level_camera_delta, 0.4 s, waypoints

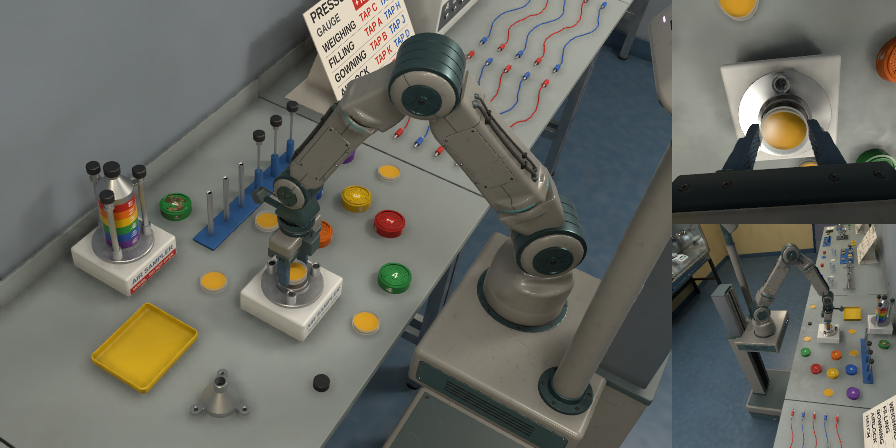R 10 1144 1002, 0 100 0, 52 0 85, 54. Base. Camera 1249, 6 71 70, 100 -8 0

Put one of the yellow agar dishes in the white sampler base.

R500512502500500500496 B500500501
